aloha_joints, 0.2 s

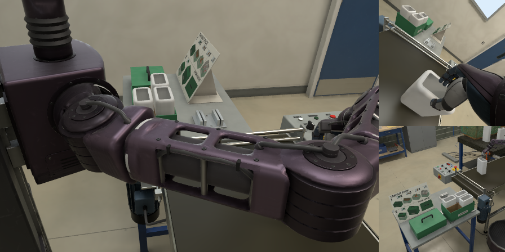R joints 106 63 -106 85 120 -59 -42, 546 -298 223, 0 1 -100, 55 83 1, 40, tips 13 13 104, 18 65 105, 4 66 105, -10 65 103, -23 68 92. Torso joints 716. Base. Camera 2 -562 621, 47 70 -54, 84 -54 3
[1.848, 1.101, -1.851, 1.489, 2.097, -1.026, -0.741, 0.50, 0.013, 0.013, 0.104, 0.018, 0.065, 0.105, 0.004, 0.066, 0.105, -0.010, 0.065, 0.103, -0.023, 0.068, 0.092, 0.716, 0.000, 0.000, 0.000]

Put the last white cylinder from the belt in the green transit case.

[1.831, 1.108, -1.841, 1.453, 2.107, -1.046, -0.792, 0.51, 0.013, 0.012, 0.105, 0.018, 0.066, 0.105, 0.004, 0.066, 0.105, -0.010, 0.066, 0.102, -0.023, 0.068, 0.092, 0.716, 0.000, 0.000, 0.000]
